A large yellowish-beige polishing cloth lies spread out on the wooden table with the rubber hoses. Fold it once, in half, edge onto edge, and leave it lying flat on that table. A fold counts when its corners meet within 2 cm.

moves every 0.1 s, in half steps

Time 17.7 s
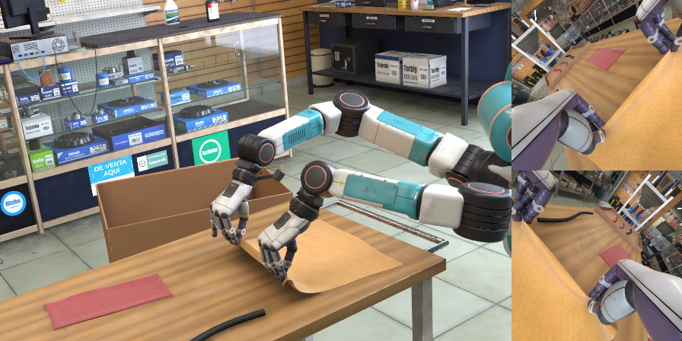C519 R472668621500600500424500435000t515539622i522552620m504549624r488548620l472574608e551616691 L497668574500600499597500525000t515461622i522447620m504450624r488453619l473450606e594630542

R505492503
hold
hold
L502498501
hold
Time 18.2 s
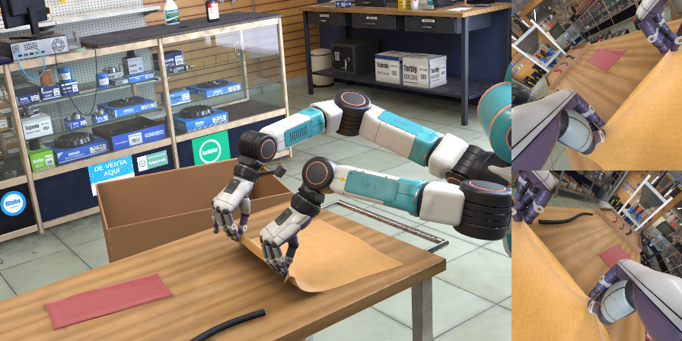C519 R472667621500600500424500435000t515539622i522552620m504549624r488548620l472574608e552616691 L497667575500600499597500525000t515461622i522447620m504450624r488453619l473450606e594630542

hold
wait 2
R516482510 L516482508
R532462521 L534464519
R546448529 L551450528
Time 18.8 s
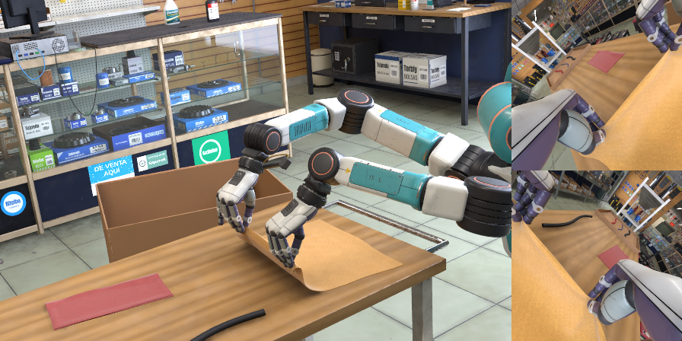C519 R477661624500600500424500435000t515539622i522552620m504549624r488548620l472574608e554616695 L502661578500600499597500525000t515461622i522447620m504450624r488453619l473450606e595627540

R554450533 L558450532
R562460539 L566460534e521466474
R568472542e520516534 L570472539e524456477
R571490545501502498500e530568558 L574488542e525454482
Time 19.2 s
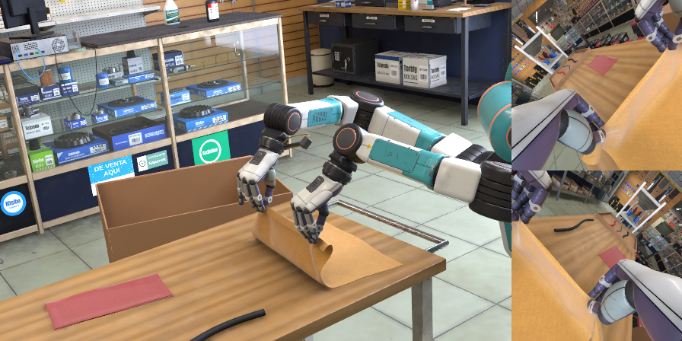C519 R491653633500600500424500435000t515539622i522552620m504549624r488548620l472574608e562620706 L517654586499600499597501525000t515461622i522447620m504450624r488453619l473450606e600619535

R572508548 L575506538e521470483
R567526544 L570524539e515486483
R564536539 L565536536
R560546538 L562546533
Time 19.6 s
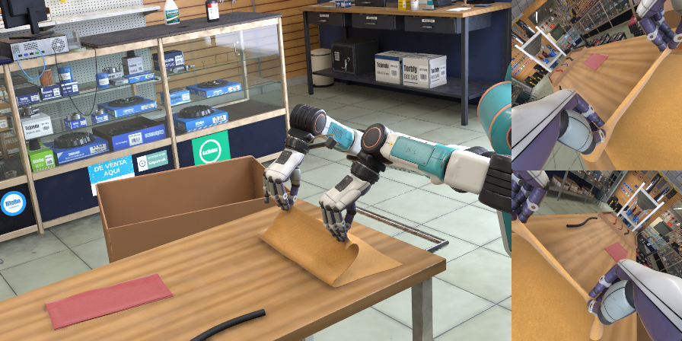C519 R506659642499600499423499436000t515539622i522552620m504549624r488548620l472574608e565650715 L532660594499600499597501525000t515461622i522447621m504450624r488453619l473450606e603614532

R554556537 L558556530501502498500
R553556534e526614488 L555556527
R549550533 L551550526t502485494
R540542529 L541542523e489522501
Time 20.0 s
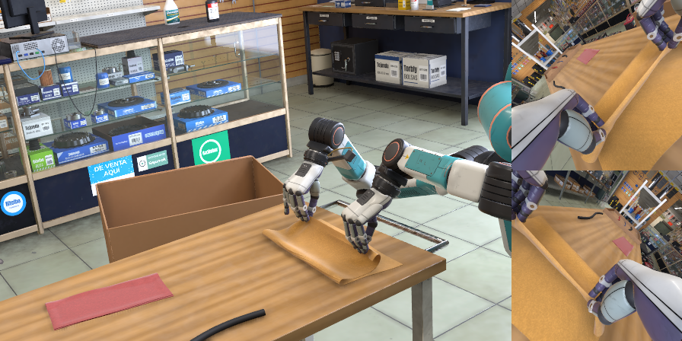C519 R517671649500600499423499436000t515539622i522553620m504549624r488548620l472574608e570678712 L544671601499600499597501524000t516460622i522446621m504450623r488453619l473450606e602617531

R528532520 L529532516
R515516512 L517518506
hold
hold
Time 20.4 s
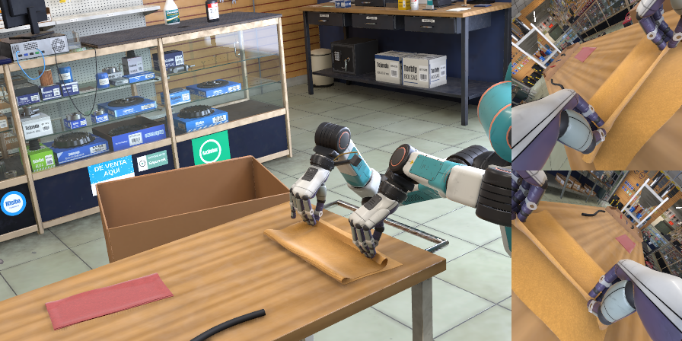C519 R520674651500600499423500436000t515539622i522553620m504549624r488548620l472574608e573684711 L547674602500600499597500524000t516460622i522446621m504450623r488453619l473450606e601620531

hold
hold
R502506501 L501506496
R504512501 L502512494
R504516501 L502516494
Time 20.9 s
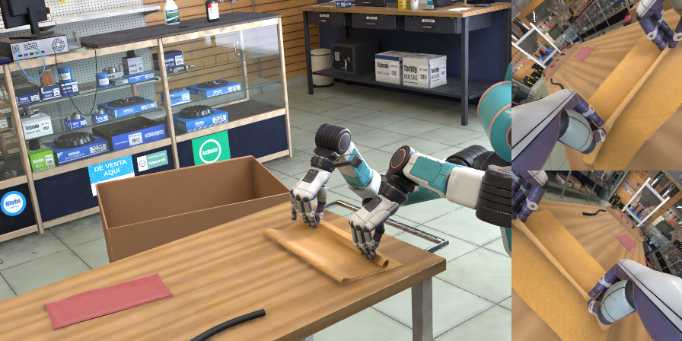C519 R520675650500600500424500436000t515539622i522553620m504549624r488548620l472574608e574685711 L547675602500600499597500524000t516460622i522446621m504450623r488453619l473450606e601620530

R501516502 L501516496
R499510502 L501510496
L501504498
hold
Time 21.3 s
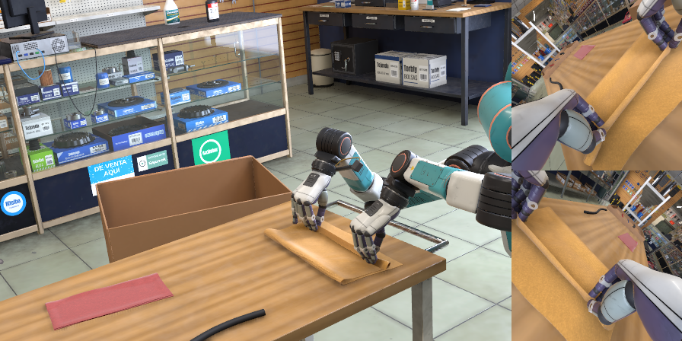C519 R521678650500600500423500436000t515539622i522553620m504549624r488548620l472574608e575687711 L548678602500600500597500524000t516460622i522446621m504450623r488453619l473450606e601622530

hold
Rt501515494 Lt501486494
Rt501509496i499497499m500500498r500503500l500499500 Lt500492496i499504499m500500499r499495501l499495501
Rt500497499i499507502m499512501r499512501 L499500498t500504499i499494501m500490500r499486501l497488502
Rt500489500i499514503m500517500r499520501l500497500 Lt499513501i499487502m500484500r500483501l499484502
Rt499486501i499514502r500515500 Lt499515502i500487502r501488500l501488501
